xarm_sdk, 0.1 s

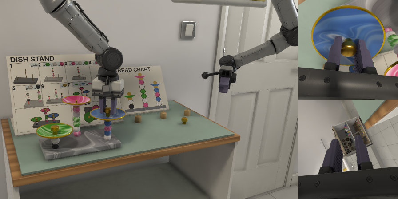R 127 -188 970, -64 63 -44, 31 -31 -90, 26. L 31 395 963, 0 0 -100, 57 82 0, 25. Base. Camera -898 745 1304, 84 -46 -29, -46 -88 5
right.set_servo_cartesian([127.4, -187.9, 970.2, -115.9, 0.1, 45.4])
right.set_gripper_position(232)
left.set_servo_cartesian([30.8, 394.6, 962.6, -179.9, -0.2, 145.1])
left.set_gripper_position(222)
base.move(0.0, 0.0, 0.0)

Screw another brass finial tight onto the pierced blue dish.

right.set_servo_cartesian([127.2, -188.3, 970.3, -115.9, 0.1, 45.4])
left.set_servo_cartesian([31.3, 393.7, 961.6, -179.9, -0.2, 124.7])
left.set_gripper_position(358)
base.move(0.0, -0.2, 0.0)
